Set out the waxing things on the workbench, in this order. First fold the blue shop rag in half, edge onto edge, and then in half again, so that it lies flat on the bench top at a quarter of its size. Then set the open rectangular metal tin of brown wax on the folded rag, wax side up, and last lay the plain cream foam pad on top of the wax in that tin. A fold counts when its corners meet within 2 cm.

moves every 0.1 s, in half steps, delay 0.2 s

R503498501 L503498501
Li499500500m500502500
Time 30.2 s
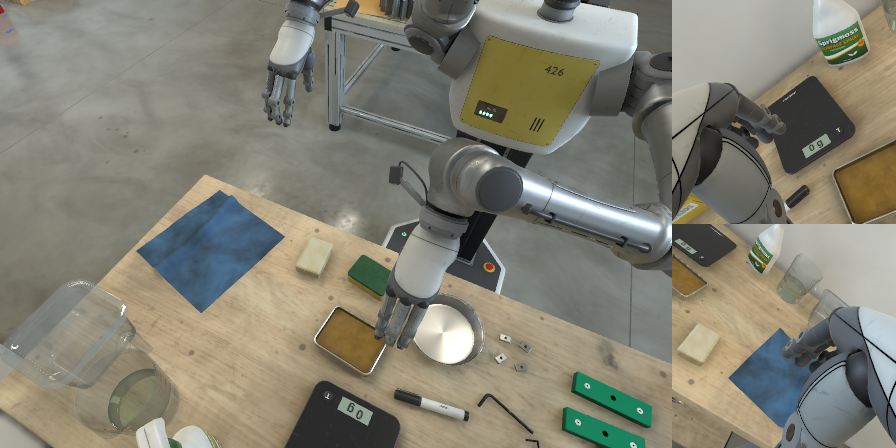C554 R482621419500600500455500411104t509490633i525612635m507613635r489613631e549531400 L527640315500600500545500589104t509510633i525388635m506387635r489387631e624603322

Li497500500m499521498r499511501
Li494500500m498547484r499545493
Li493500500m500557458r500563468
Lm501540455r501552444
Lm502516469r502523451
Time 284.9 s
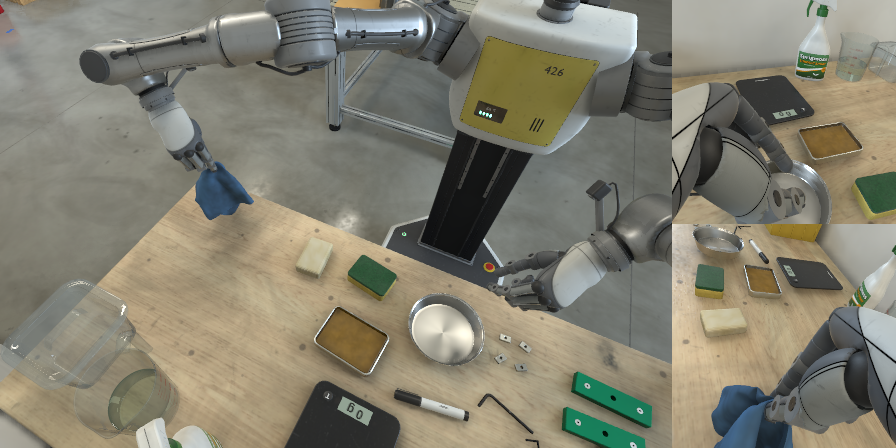C554 R434645399523597511539501408000t517543636i518556636m507549567r489546560e487575403 L572645328447576536556500583008t516467634i517432636m507453580r489457571e696579327

Rt505539481
R503496501500500500500t505539481
Rt505539481
Rt505539481
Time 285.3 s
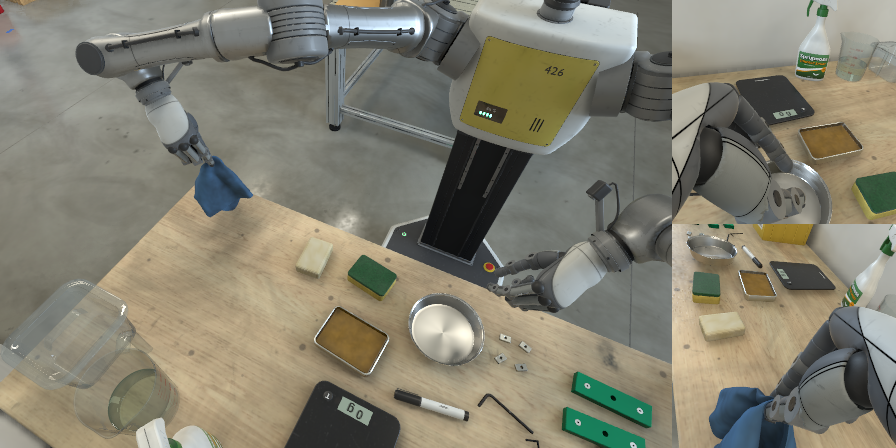C554 R433644400526596510537500407000t517543636i518556636m507549567r489546560e486575404 L572645327447576536556500583008t516467634i517432636m507453580r489457571e696579326

Rt505539481
Rt505539481
Rt505539481
R504498500t505539481
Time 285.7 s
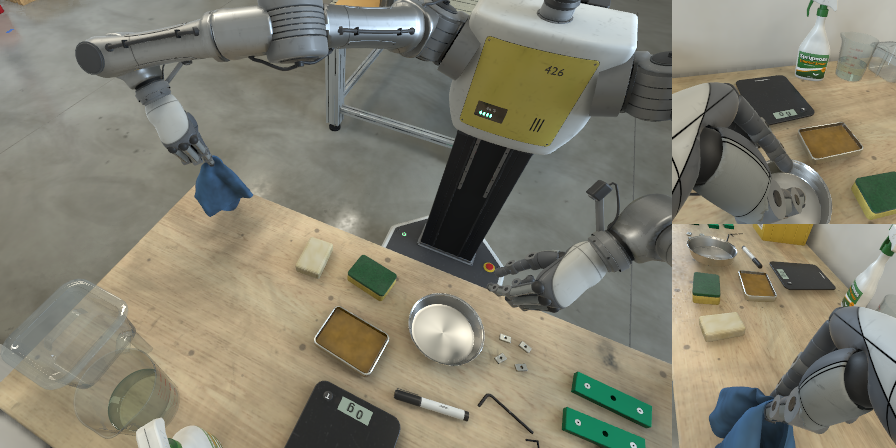C554 R433644400526596510537500407000t517543636i518556636m507549567r489546560e486575404 L572645327447576536556500583008t516467634i517432636m507453580r489457571e696579327

Rt505539481
R504496500t505539481
Rt505539481
Rt505539481
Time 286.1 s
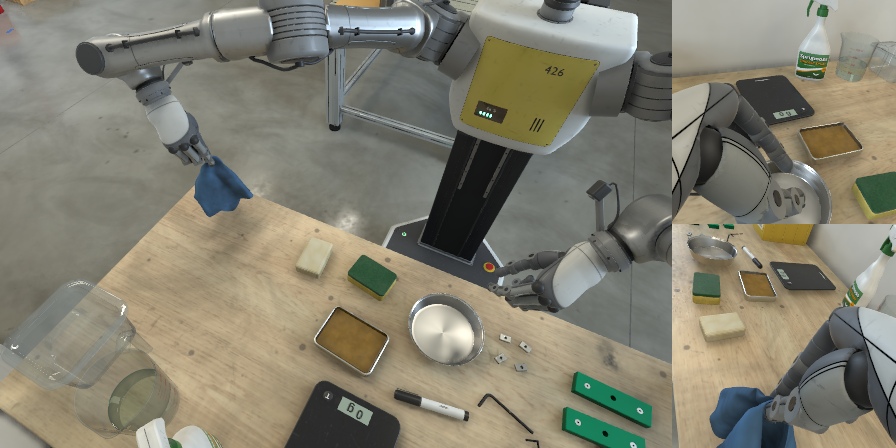C554 R433644400526596510537500407000t517543636i518556636m507549567r489546560e486575404 L572645327447576536556500583008t516467634i517432636m507453580r489457571e696579327

Rt505539481
Rt505539481
Rt505539481
Rt505539481
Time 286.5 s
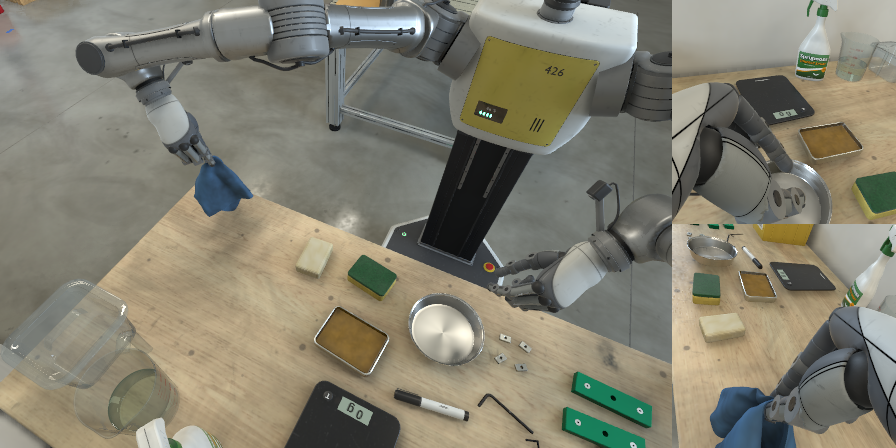C554 R433644400526596510537500407000t517543636i518556636m507549567r489546560e486575404 L572645327447576536556500583008t516467634i517432636m507453580r489457571e696579327

Rt505539481
Rt505539481
Rt505539481
Rt505539481
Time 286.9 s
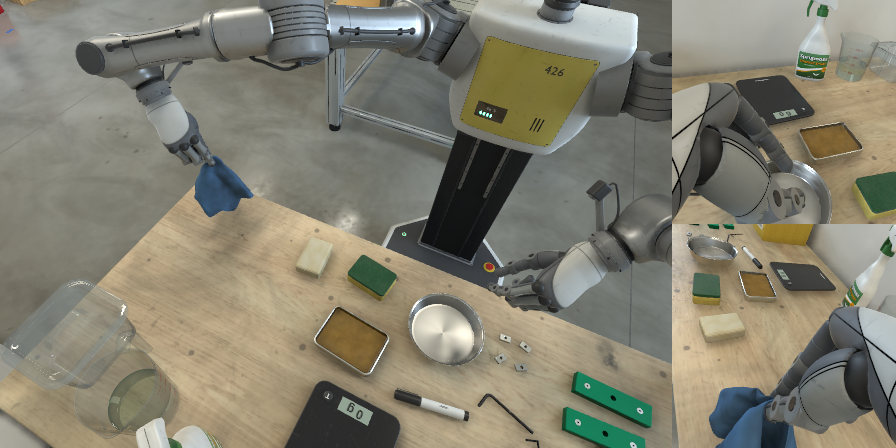C554 R433644400526596510537500407000t517543636i518556636m507549567r489546560e486575404 L572645327447576536556500583008t516467634i517432636m507453580r489457571e696579327

Rt505539481
Rt505539481
Rt505539481
Rt505539481
Rt505539481
Rt505539481
Rt505539481
Rt505539481
Rt505539481
Rt505539481
Rt505539481
Rt505539481
Rt505539481
Rt505539481
Rt505539481
Rt505539481
Rt505539481
R503500497t505539481
R503504486500502500500t505539481
R503510472t505539481
R502516458499502503500t505539481
R502520449500504504500t505539481
R504522444500504504500t505539481
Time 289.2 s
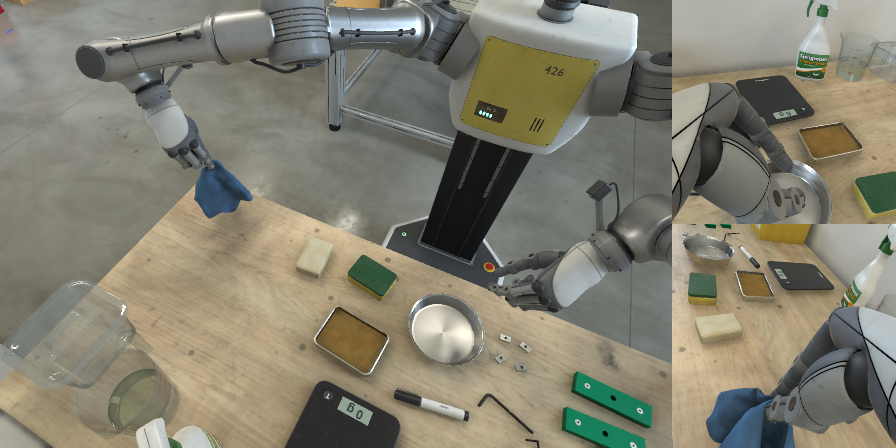C554 R433646396526596510536500407000t517543636i518556636m507549567r489546560e487577402 L572645327447576536556500583008t516467634i517432636m507453580r489457571e696579327

R503524440500504504500t505539481e510518483
R503530440502506506500t505539481
R504536444505510507500t505539481e517536469
R505540446508510508500t505539481e524544464
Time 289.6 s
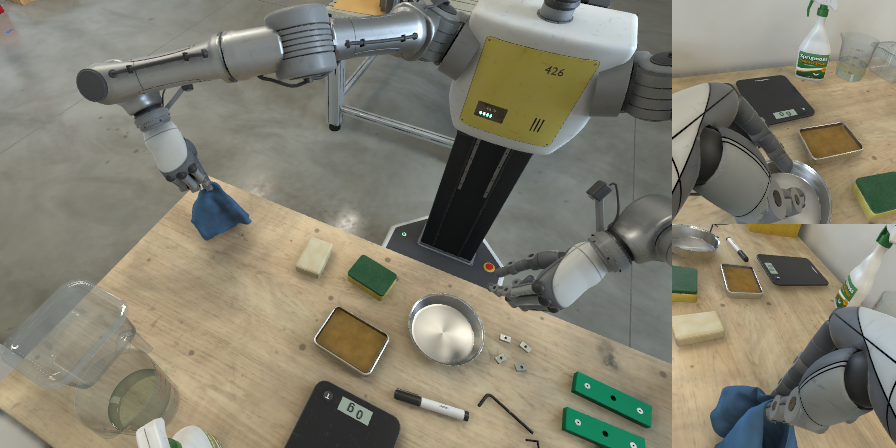C554 R433651383524597510534501406000t517543636i518556636m507549567r489546560e489580398 L572645327447576536556500583008t516467634i517432636m507453580r489457571e696579326

R503542451510510509500t505539481e521546467
R502538460510510509500t505539481e516546471
R504530468508508508500t505539481e516540476
R503520477506506504500t505539481e511534485
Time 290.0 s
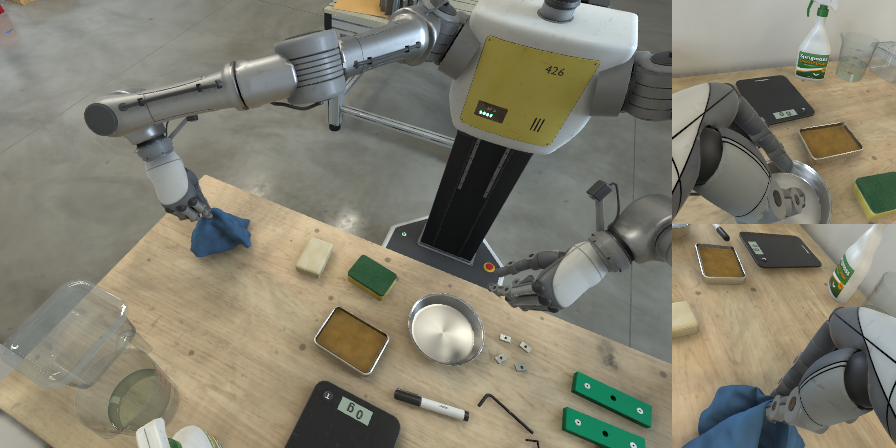C554 R433660372520597515527509404000t517543636i518556636m507549567r489546560e494589391 L572645327447576536556500583008t516467634i517432636m507453580r489457571e696579326

R503512486503504503500t505539481e505524491
R502506495t505539481e499510498
Rt505539481
Rt505539481
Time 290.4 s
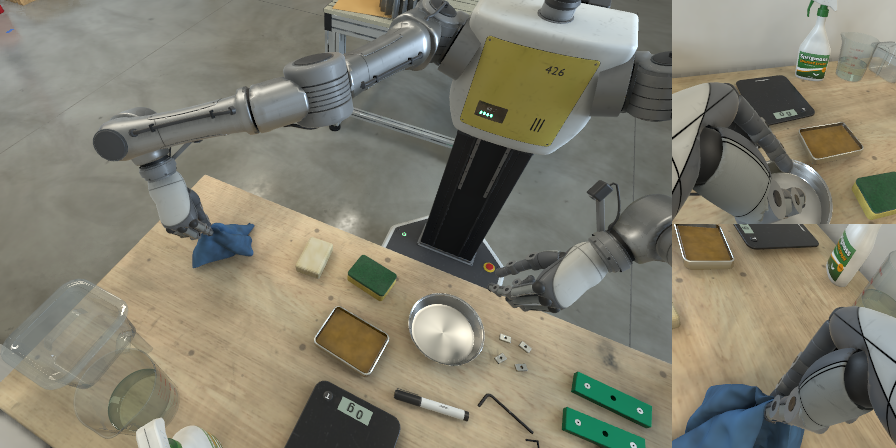C554 R434665367518597518523514404000t517543636i518556636m507549567r489546560e496593389 L572645327447576536556500583008t516467634i517432636m507453580r489457571e696579327

Rt505539481
Rt505539481
Rt505539481
R502498504t505539481
R500498504t505539481
Rt505539481
Rt505539481
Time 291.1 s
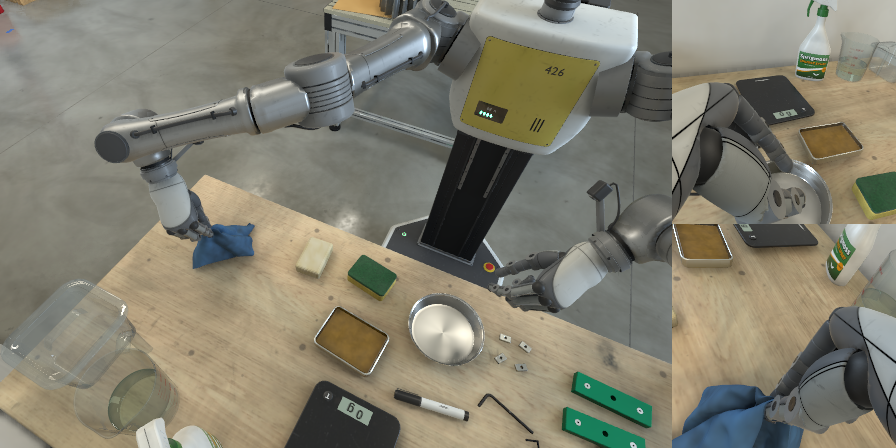C554 R434665367517597518523514404000t517543636i518556636m507549567r489546560e496593389 L572645327447576536556500583008t516467634i517432636m507453580r489457571e696579327

Rt505539481
Rt505539481 Lt500501500i500499500
R503484503500502500500t505539481 L489498509501500502500t499504500i499496500
R507466506498504501500t505539481 L470498515502500506500t499505500i499495500
R508444508496506500500t505539481 L449500524506502508500
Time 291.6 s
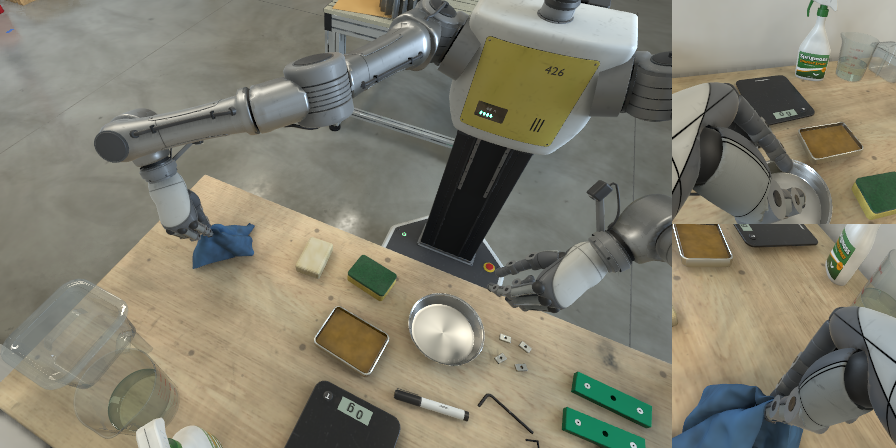C554 R433665367517597518523514404000t517543636i518556636m507549567r489546560e496593389 L572645327447576536556500583009t516467634i517432636m507453580r489457571e696579327

R511430511496510500500t505539481 L433500531507502512500
R512418512496512500500t505539481 L422500536511502515500i500499500
R514412512496510500500t505539481e518440506 L414500539511502515500
R514408512493512499500t505539481 L412500542512502517500
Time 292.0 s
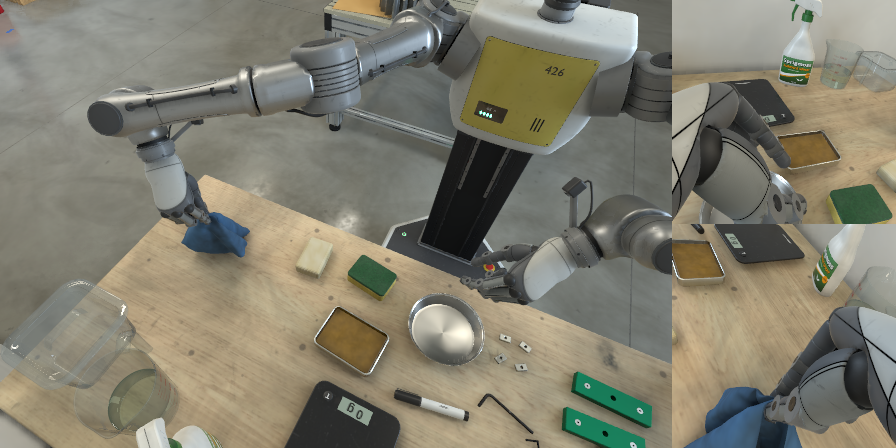C554 R435653369518597514517511402000t517543636i518556636m507549567r489546560e499586388 L560645332442571541558500582016t515472634i516427636m507453580r489457571e687583322

R517406510493512499500t505539481 L410500543512502517500e421560477
R520408507493514499500t505539481 L411502540512500517500e417562483
R521408504493514499500t505539481 L410502539512500517500e421566488
R521416504493512499500t505539481 L410504539512500517500
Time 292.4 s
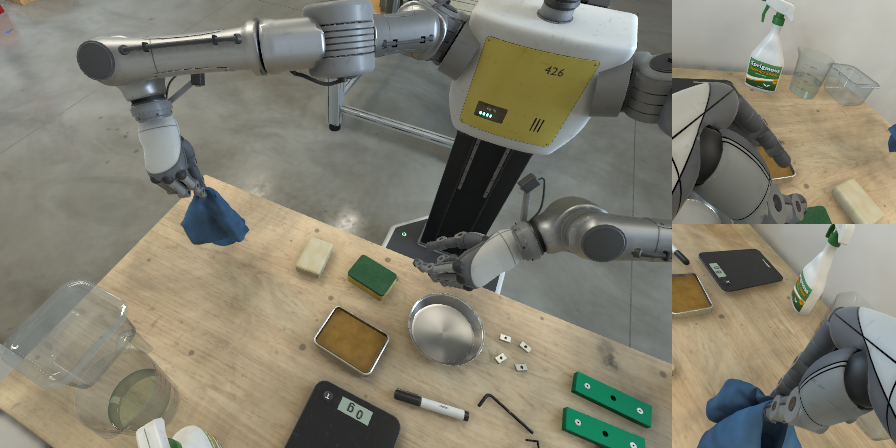C554 R438631370519598506507505400000t517543636i518556636m507549567r489546560e506569389 L538645342435559548560499580016t515472634i516427636m507453580r489457571e667596316

R519430503495510498500t505539481 L413506540509502516500
R514448503497508499500t505539481 L411510540508500514500
R512464502497506499500t505539481 L410512539507500512500
R507478501t505539481 L410512539507500512500
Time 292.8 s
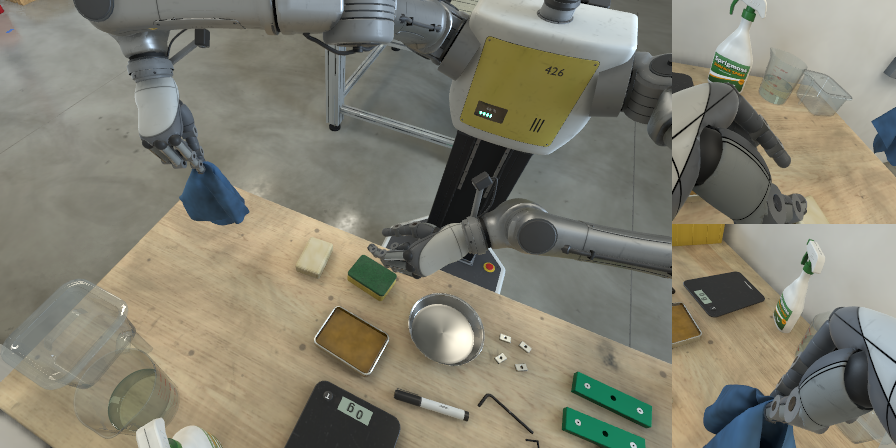C554 R442617370520598501499501400000t517543636i518556636m507549567r489546560e511560391 L519646350431548554561499579016t515472634i516427636m507453580r489457571e650610316

Rt505539481 L410514539507500512500
Rt505539481 L410514539507500512500e415550530
Rt505539481 L411514540507500512500e415548536
Rt505539481 L422510536507500510500
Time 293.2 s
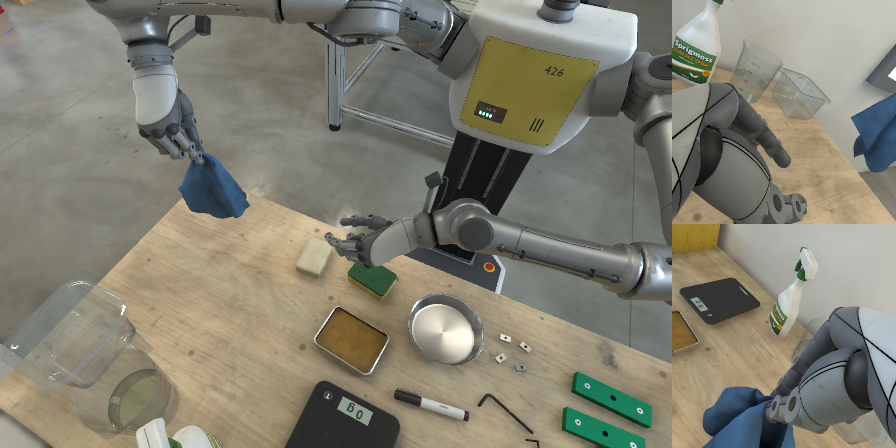C554 R442614370521598500498500400000t517543636i518556636m507549567r489546560e512558391 L499649358428539557562500578016t515472634i516427636m507453580r489457571e632622320

Rt505539481 L435510530506498508500
Rt505539481 L452506521505498507500
Rt505539481 L467504514502498506500
Rt505539481 L483502507
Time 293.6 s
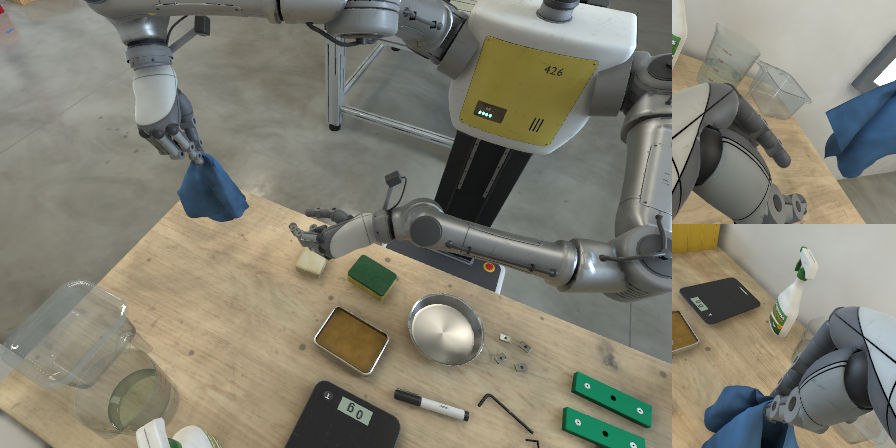C554 R442614370521598500498500400000t517543636i518556636m507549567r489546560e512558391 L484651364426533559563500578016t515472634i516427636m507453580r489457571e618629327

Rt505539481 L495500504
Rt505539481
Rt505539481
Rt505539481
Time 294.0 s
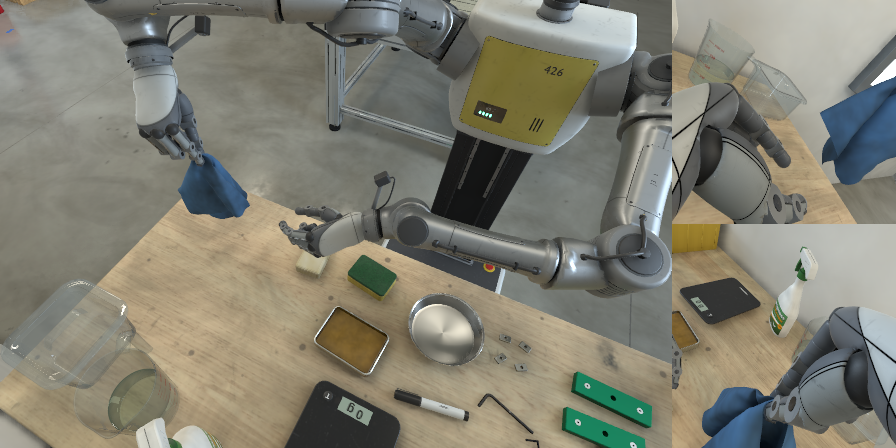C554 R442614370521598500498500400000t517543636i518556636m507549567r489546560e512558391 L481651365426532559562500578016t515472634i516427636m507453580r489457571e616631329

Rt505539481
Rt505539481
R506498499t505539481 L506498499
Rt505539481
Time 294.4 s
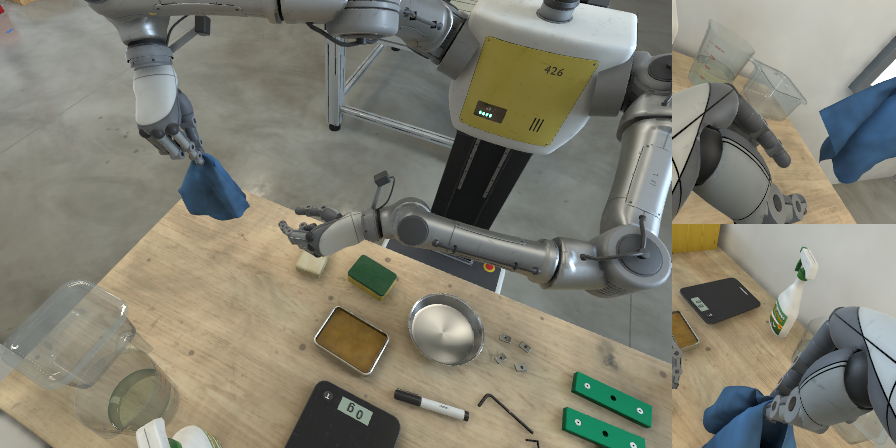C554 R442614370521598500498500400000t517543636i518556636m507549567r489546560e512558391 L481651365425532559562500578016t515472634i516427636m507453580r489457571e616631329

Rt505539481
R503496503t505539481
Rt505539481
Rt505539481
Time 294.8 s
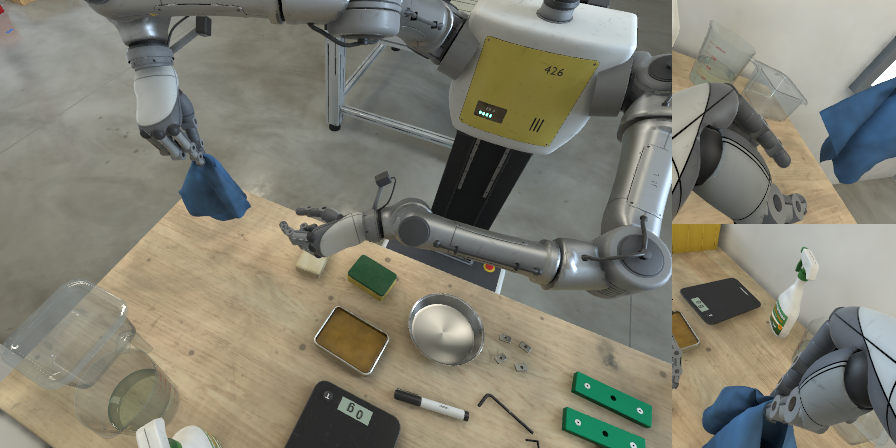C554 R443614370521598500498500400000t517543636i518556636m507549567r489546560e512558391 L481651365425532559562500579016t515472634i516427636m507453580r489457571e617631329

Rt505539481
Rt505539481
Rt505539481
Rt505539481
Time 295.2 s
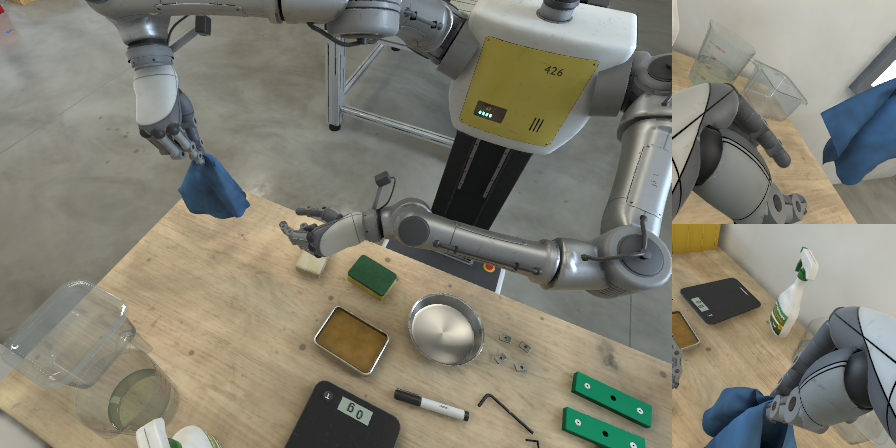C554 R443614370521598500498500400000t517543636i518556636m507549567r489546560e512558391 L481651365425532559562500578016t515472634i516427636m507453580r489457571e617631329

Rt505539481
Rt505539481
Rt505539481
Rt505539481
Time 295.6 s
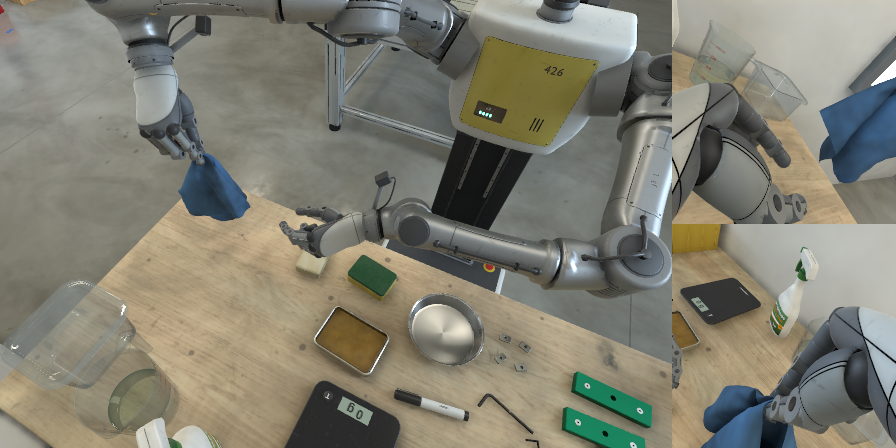C554 R443614370521598500498500400000t517543636i518556636m507549567r489546560e512558391 L481651365425532559562500578016t515472634i516427636m507453580r489457571e617631329

Rt505539481
Rt505539481
Rt505539481
Rt505539481
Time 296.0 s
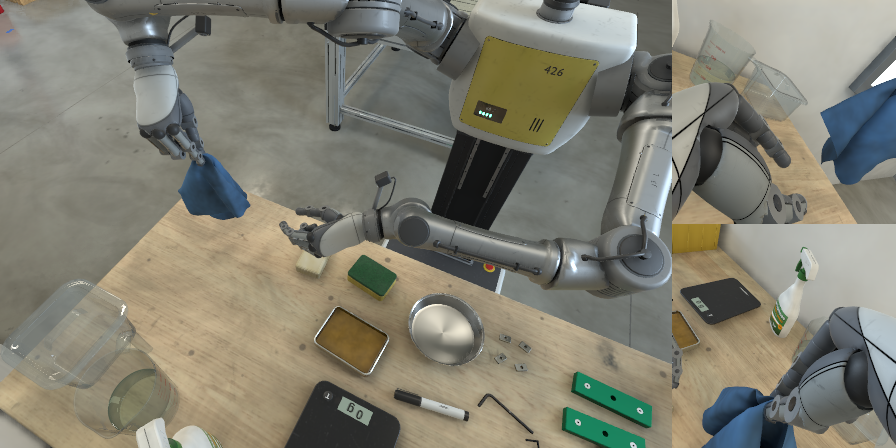C554 R443614370521598500498500400000t517543636i518556636m507549567r489546560e512558391 L481651365425532559562500578016t515472634i516427636m507453580r489457571e617631329

Rt505539481
Rt505539481
Rt505539481
Rt505539481
Rt505539481
Rt505539481
Rt505539481
Rt505539481
Rt505539481
Rt505539481
Rt505539481
Rt505539481
Rt505539481
Rt505539481
Rt505539481
Rt505539481
Rt505539481
Rt505539481
Rt505539481 L503496501
R507498501499492503500t505539481 L497496497501500502500
R510496502499484503500t505539481 L493498494502498504500
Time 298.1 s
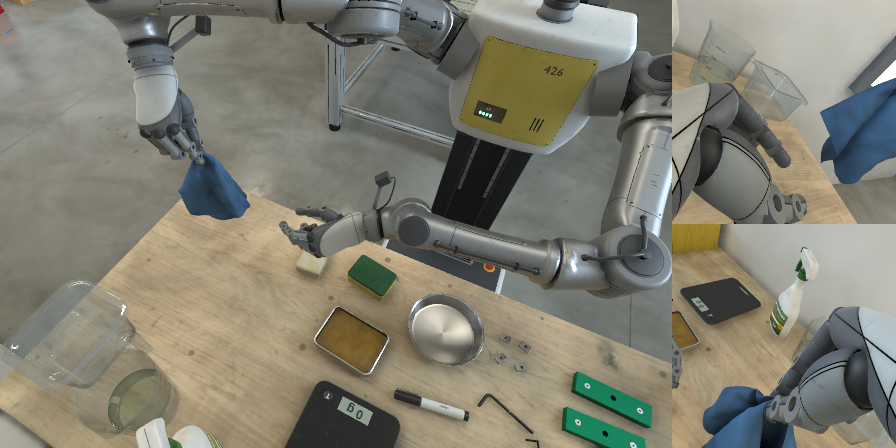C554 R443614370521598500498500400000t517543636i518556636m507549567r489546560e512558391 L481651365425532559562500578016t515472634i516427636m507453580r489457571e617631329

R511496504499478503500t505539481 L489500489503498503500
R511498504499474503500t505539481 L486500487503496503500
R513498505497470503500t505539481 L483498486502496506500
R513498505497468503500t505539481e484504509 L483498486502496506500
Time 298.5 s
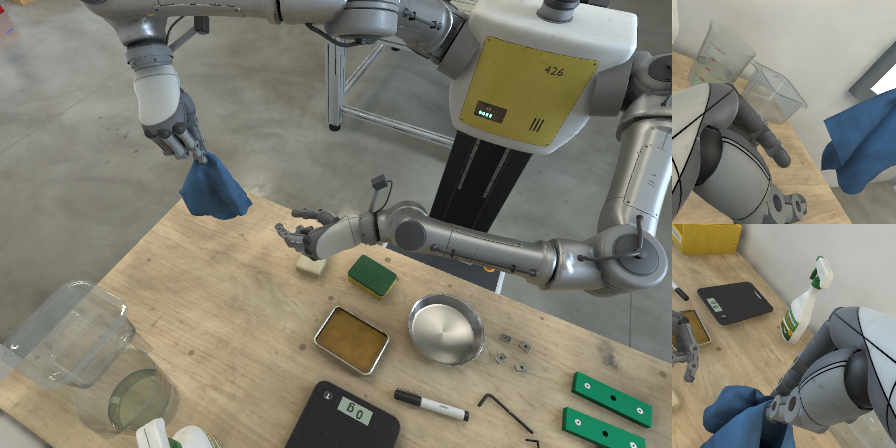C554 R444614371518598502513500401000t517543636i518556636m507549567r489546560e511559391 L478651362424529558561500579016t515472634i516427636m507453580r489457571e615632330

R513496505497468503500t505539481 L482498484504494505500
R513496505497468503500t505539481 L482496484504494505500
R514498507500468504500t505539481 L481498486504494505500
R515498504500468504500t505539481 L480498485502494506500
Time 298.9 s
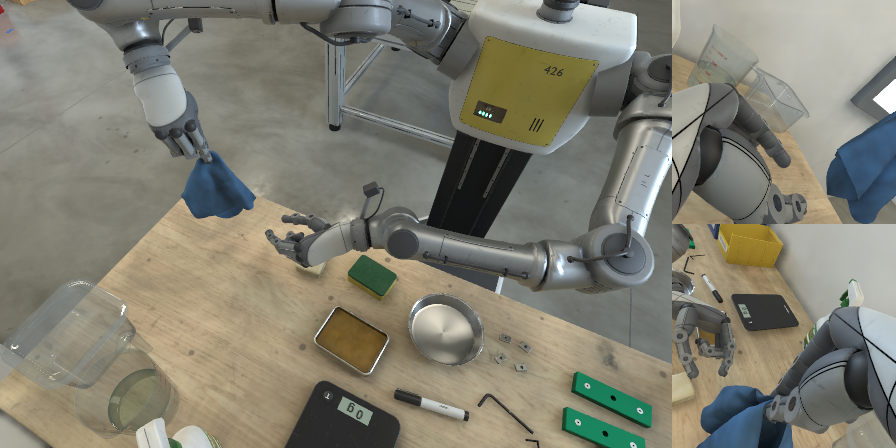C554 R445614372515599504533498406000t517543636i518556636m507549567r489546560e509558393 L474651359422525557559500581016t515472634i516427636m507453580r489457571e613633332

R515498504499468503500t505539481 L482498484502496506500
R513498505497468503500t505539481 L482496484504496505500
R513498505497468503500t505539481e490508502 L480498485504494505500
R513498505499470503500t505539481e491498508 L483498486
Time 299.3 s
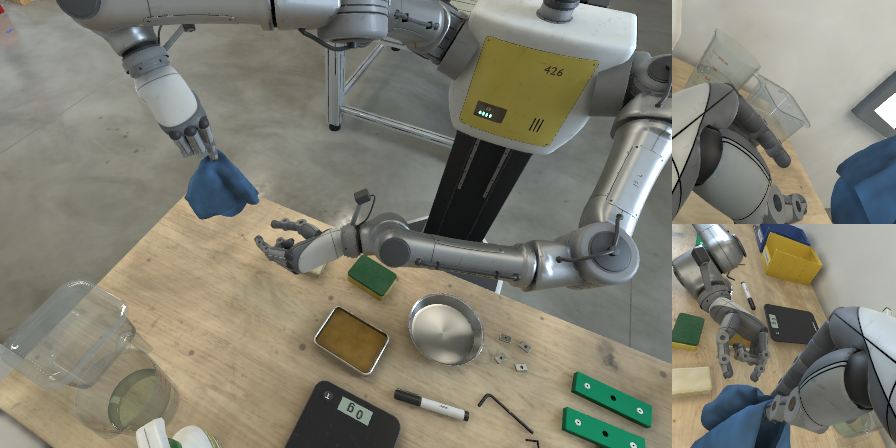C554 R448614373510599506556499417000t517543636i518556636m507549567r489546560e508560392 L469651355419521555556500583016t515472634i516427636m507453580r489457571e609635335

R513496505500474504500t505539481e492496508 L486498488502496504500
R511496504499480503500t505538481e493502505 L492496491502496504500
R510496502499484503500t505538481 L495498493e488512514
R506496504501490502500t505538481 L497498497501498502500e494510511
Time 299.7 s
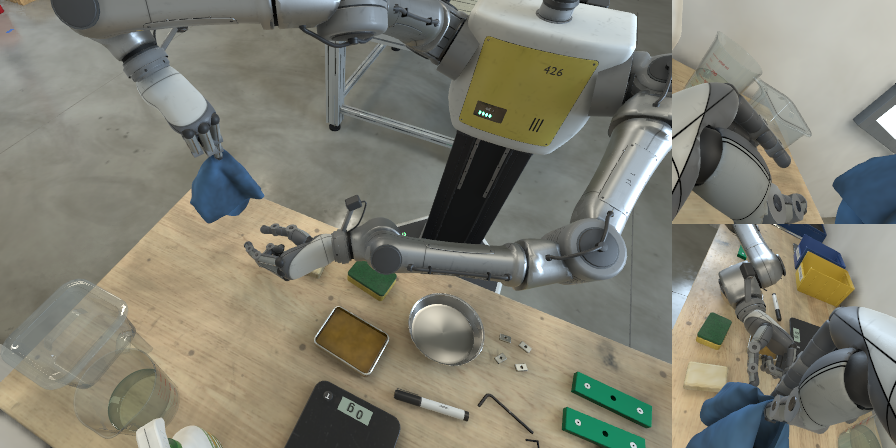C554 R449614373507600506571500430000t517543636i518557636m507549567r489546560e508559393 L465651352417518553554500584016t515472634i516427636m507453580r489457571e606636337

R505498502500496500500t505538481
Rt505538481 L503498501
Rt505538481
Rt505538481
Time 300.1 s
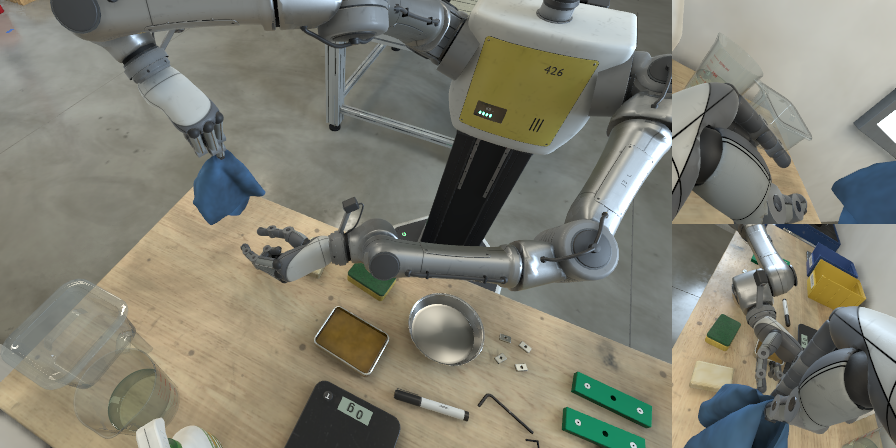C554 R450614374506600506574500433000t517543636i518557636m507549567r489546560e508559393 L464651351416517552553500585016t515472634i516427636m507453580r489457571e605638338

Rt505538481
Rt505538481
Rt505538481
Rt505538481
Rt505538481
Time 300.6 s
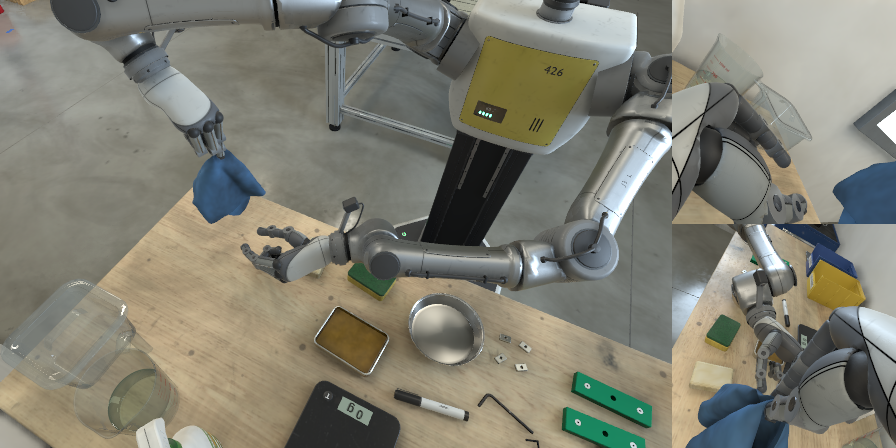C554 R450614374506600506574500433000t517543636i518557636m507549567r489546560e508559393 L464651351416517552553500585016t515472634i516427636m507453580r489457571e605638338

Rt505538481
Rt505538481
Rt505538481
Rt505538481
Rt505538481
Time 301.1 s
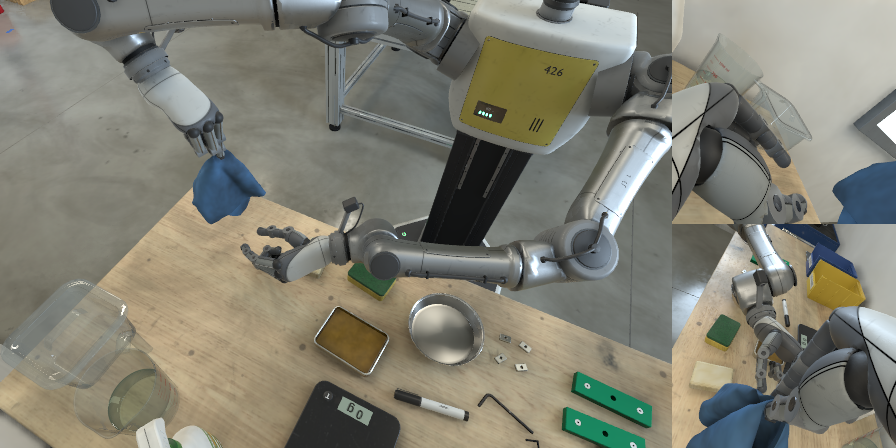C554 R450614374506600506574500433000t517543636i518557636m507549567r489546560e508559393 L464651351416517552553500585016t515472634i516427636m507453580r489457571e605638338

Rt505538481
Rt505538481
Rt505538481
Rt505538481
Rt505538481
R503498501500502500500t505538481 Lt500497500i500503500
R499498498500510500500t505538481 Lt500495499i500506499
R496498495500518500500t505538481 Lt500499500i500502500
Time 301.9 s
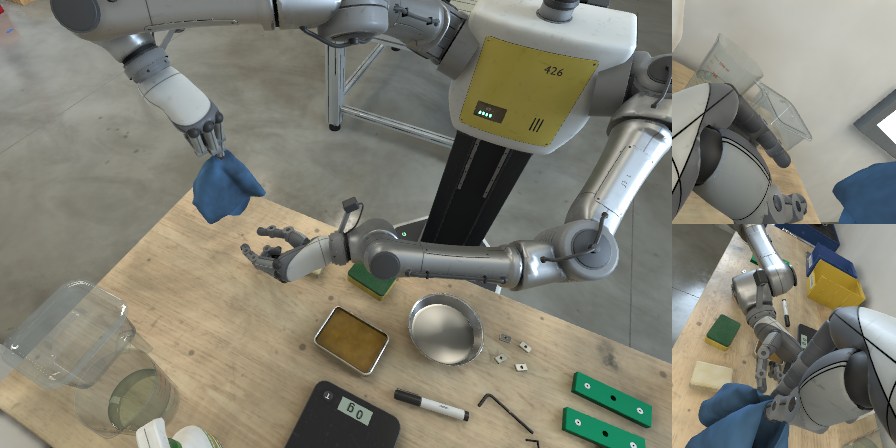C554 R450614374506600506574500433000t517543636i518557636m507549567r489546560e508559393 L464651351416517552553500585015t515471634i516427636m507453580r489457571e605638338

R493496494499524498500t505538481 L506496504t500500501
R492496492501528497500t505538481
R492498491501532497500t505538481 L506496504499502498500
R489498489501534497500t505538481 L506496504
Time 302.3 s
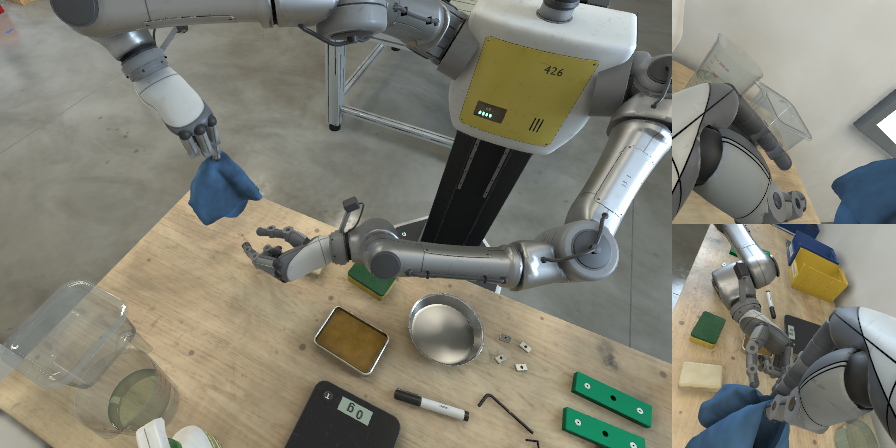C554 R448614372509599506562499422000t517543636i518557636m507549567r489546560e507559394 L464650352416517552553500585012t515470635i516430636m507453580r489457571e606639338

R489498489499534498500t505538481
R489498489499534498500t505538481 L506496504
R489496489499534498500t505538481e501496502 L505494507500502500500
R490496491499534498500t505538481e501496502 L507496506
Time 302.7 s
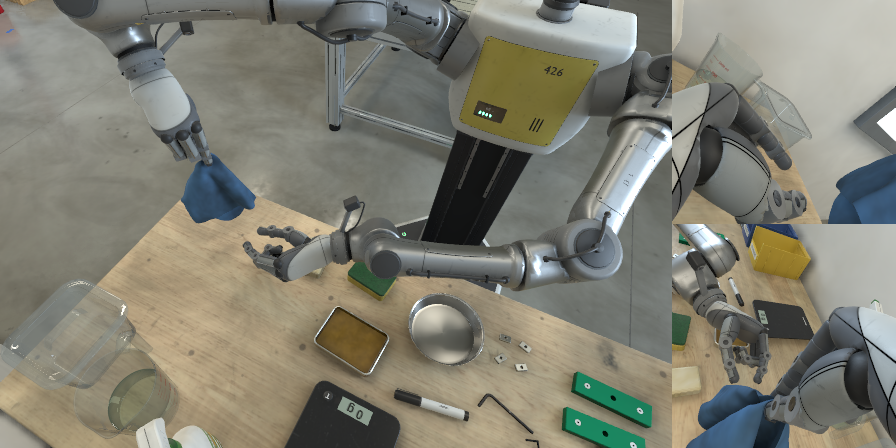C554 R445614369512599504541498409000t517543636i518557636m507549567r489546560e508558394 L465650352417518553554500584012t515470635i516430636m507453580r489457571e606637338

R490496491499534498500t505538481e504500498 L507496506499502498500
R489498489501534497500t505538481e504506494
R489498489501536497500t505538481e506504493 L504494505
R489500489499534498500t505538481e508504492 L506496504
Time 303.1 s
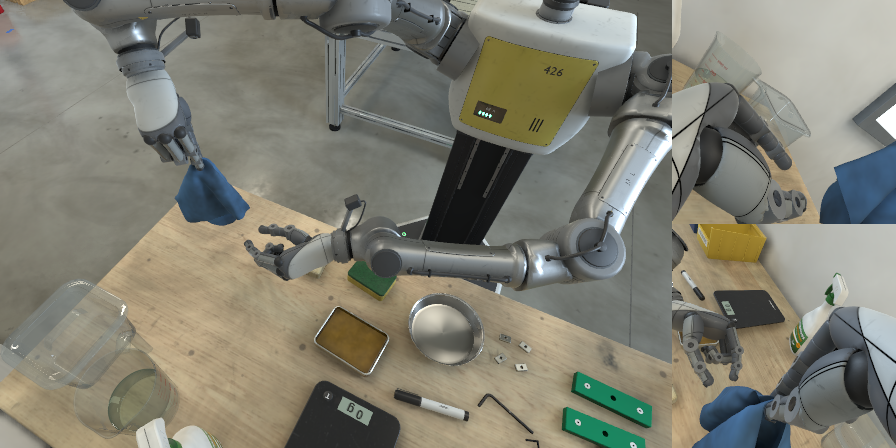C554 R442614367515599501517498401000t517543636i518557636m507549567r489546560e509557394 L465650352418519554555500584012t515470635i516430636m507453580r489457571e606635337

R490498491499534498500t505538481e509504492 L506496504500502500500
R491496489501534497500t505538481e511506489 L506496504
R491496489502534499500t505538481e512506488 L506496504499502498500
R490498491502534499500t505538481
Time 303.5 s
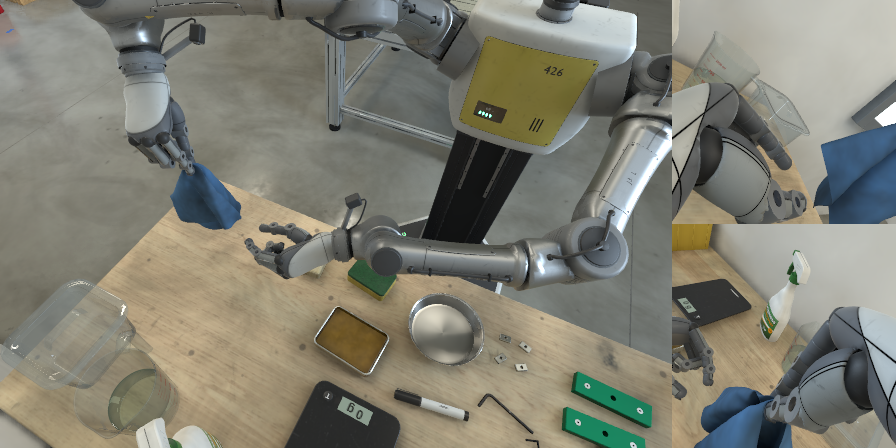C554 R439614365517598497495498400000t517543636i518557636m507549567r489546560e511556393 L465649353418519554555500583012t515470635i516430636m507453580r489457571e606635336

R490498491499534498500t505538481 L506496504
R490498491499532498500t505538481 L506496504498502501500
R492498492500528500500t505538481 L506496504
R495498493502522499500t505538481
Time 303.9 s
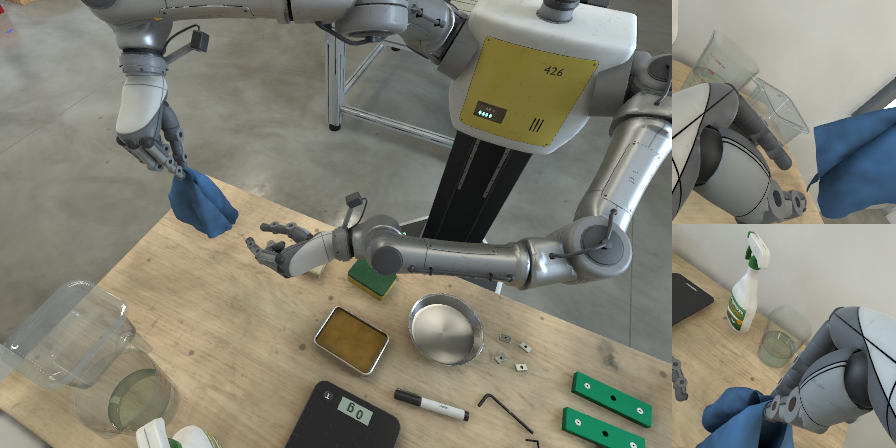C554 R436614362519598493468499405000t517543636i518557636m507549567r489546560e515557390 L466649353419520555556500583012t515470635i516430636m507453580r489457571e606633336

R498498496502516499500t505538481
R499496498500510500500t505538481 L503496503
Rt505538481
Rt505538481
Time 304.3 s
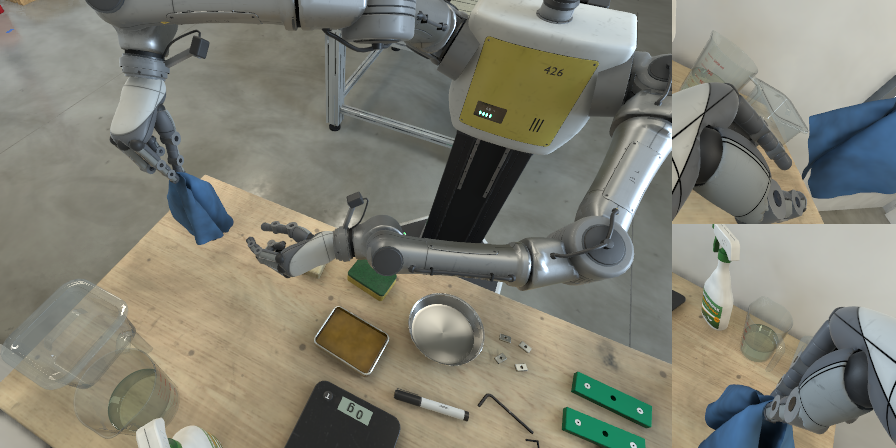C554 R434614360518598491456500410000t517543636i518556636m507549567r489546560e517558388 L466649353419520555556500583012t515470635i516430636m507453580r489457571e606633335

R505498502t505538481
Rt505538481
Rt505538481
Rt505538481
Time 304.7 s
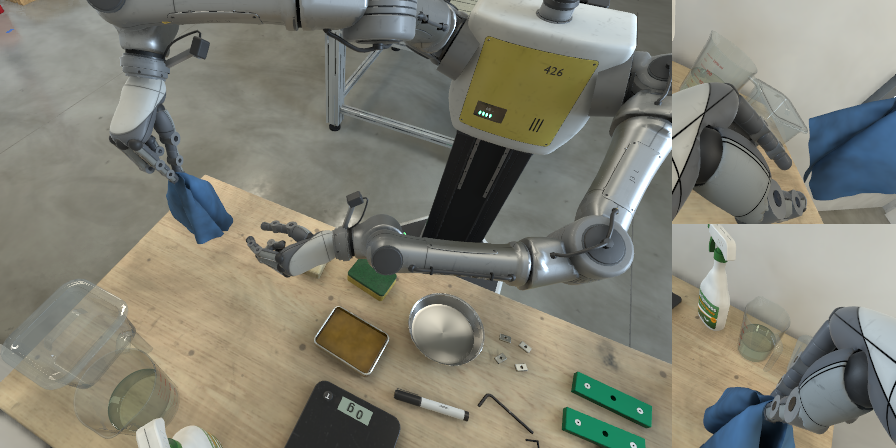C554 R434614361518598491456500410000t517543636i518556636m507549567r489546560e518558388 L466649354419520555556500583012t515470635i516430636m507453580r489457571e606633335

Rt505538481
Rt505538481
Rt505538481
Rt505538481
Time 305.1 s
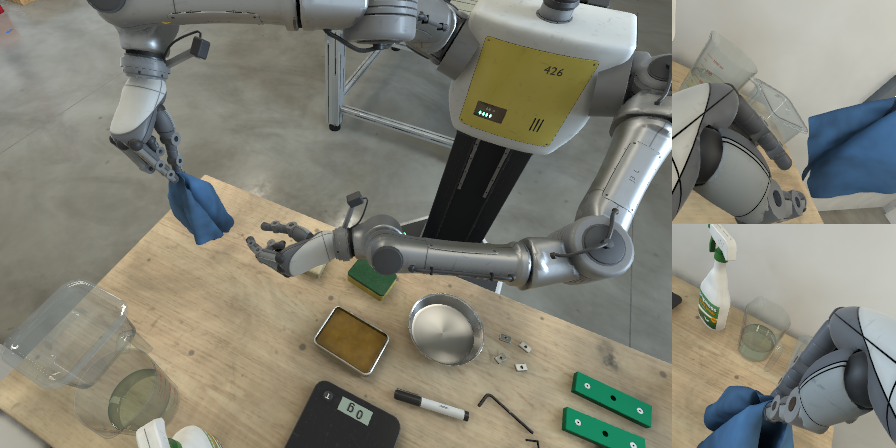C554 R434614360518598491456500410000t517543636i518556636m507549567r489546560e518558388 L466649353419520555556500583012t515470635i516430636m507453580r489457571e606633335

Rt505538481
Rt505538481
Rt505538481
Rt505538481
Rt505538481
Rt505538481
Rt505538481
Rt505538481
Rt505538481
Rt505538481
Rt505538481
Rt505538481
Rt505538481
Rt505538481e494538481
Rt505538481e495566467
Rt505538481e489580465
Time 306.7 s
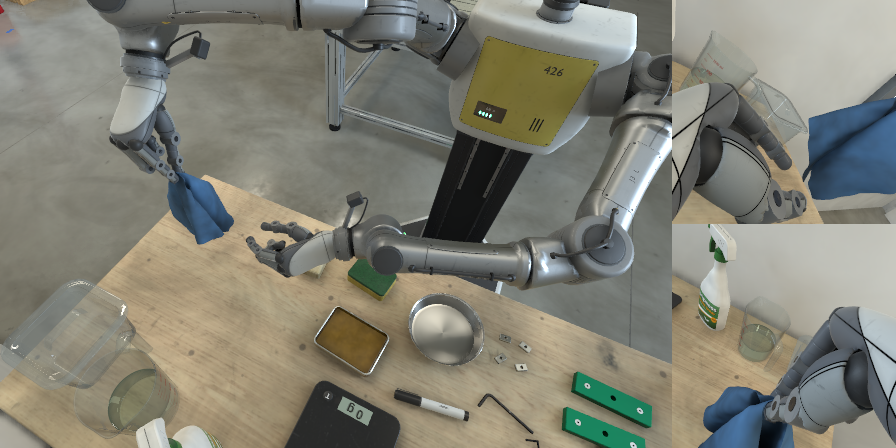C554 R434614361518598491456500410000t517543636i518556636m507549567r489546560e518560387 L466649354419520555556500583012t515470635i516430636m507453580r489457571e606633335

Rt505538481e486580471
Rt505538481e486578478
Rt505538481e482578484
R503498503499502498500t505538481e480572489
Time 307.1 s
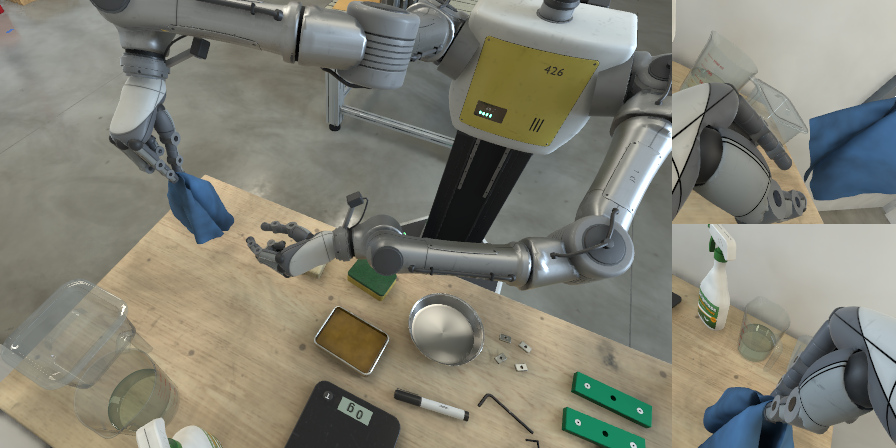C554 R434614360518598491456500410000t517543636i518557636m507549567r489546560e517576380 L466649353419520555556500583012t515470635i516430636m507453580r489457571e606633336

R504498505499510498500t505538481e488546492
R505498511499518498500t505538481
R506498515499524498500t505538481
R507498517500528496500t505538481
